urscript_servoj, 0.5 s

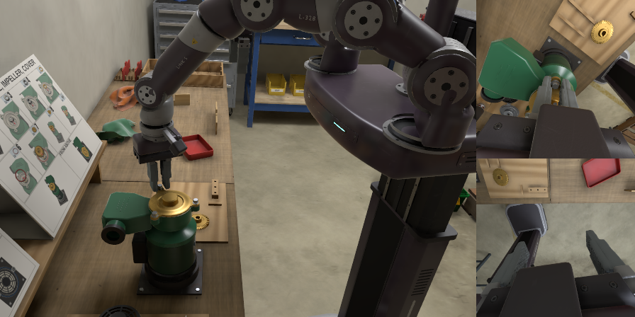R joints 43 3 21 127 0 29 -43, 256 -374 391, 0 0 -100, 0 -100 0, 94. L joints -28 60 16 64 0 40 -48, 502 -47 220, -1 0 -100, -97 -25 1, 17. Torso joints 909. Base. Camera 531 716 732, -23 -83 -50, -97 23 6
servoj([0.7554, 0.0543, 0.3624, 2.2109, -0.0016, 0.5146, -0.7536]) # right
rq_move(0) # right
servoj([-0.4885, 1.0455, 0.2762, 1.1217, 0.0026, 0.7043, -0.8328]) # left
rq_move(210) # left
set_torso([0.909])
set_base([0.000, 0.000, 0.0000])

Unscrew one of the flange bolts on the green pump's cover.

servoj([-0.4903, 1.0411, 0.2848, 1.1176, -0.0003, 0.7013, -1.9814]) # left
